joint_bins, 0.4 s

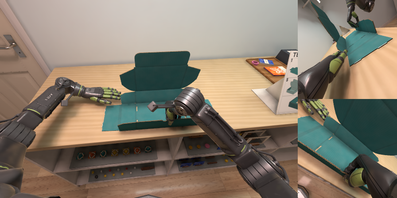R joints 46 13 -51 112 28 -104 44, 440 -5 905, -13 -4 -99, 95 29 -13, 0, tips 15 38 124, 21 50 126, 4 51 125, -12 51 121, -27 48 109. L joints 42 49 -36 55 -65 77 92, 525 348 833, 11 -32 -94, -31 89 -34, 30, tips 55 -103 75, 26 -143 97, 5 -153 102, -17 -145 97, -40 -123 85. Torso joints 412. Base. Head 12 46. Camera 101 19 1382, 68 14 -72, 20 -98 0

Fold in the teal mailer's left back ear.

128 128 128 128 128 128 128 0 128 128 128 128 128 128 128 128 128 128 126 127 128 128 128 126 121 126 131 127 119 129 79 128 128 128 128 128 128 128 128 128 128 128 128 128 128 128 128 128 128 128 128 128
